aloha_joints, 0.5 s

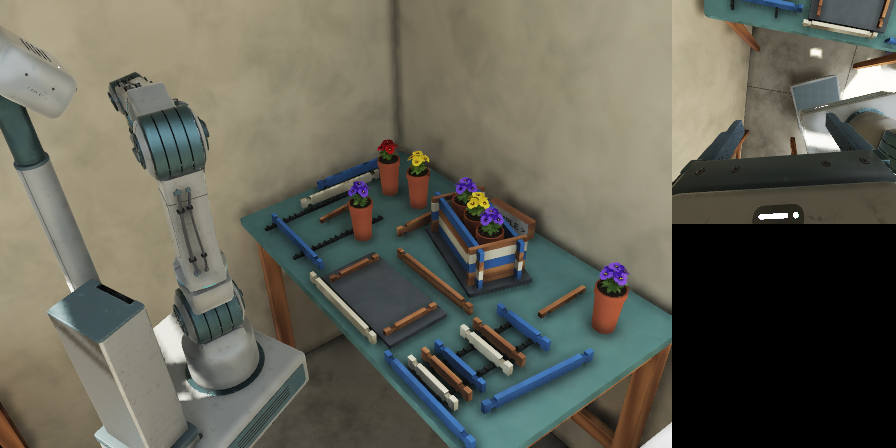R joints -66 -13 -5 117 -10 73 72, 244 256 1217, 15 -2 -99, -15 -99 0, 110. Torso joints 555. Base. Camera -485 -751 1913, 64 50 -59, 56 -83 -9
[-1.148, -0.225, -0.082, 2.035, -0.167, 1.282, 1.265, 1.00, 0.555, 0.000, 0.000, 0.000]

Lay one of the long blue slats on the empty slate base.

[-1.095, -0.371, -0.162, 1.899, -0.282, 1.523, 1.178, 1.00, 0.555, 0.000, 0.000, 0.000]
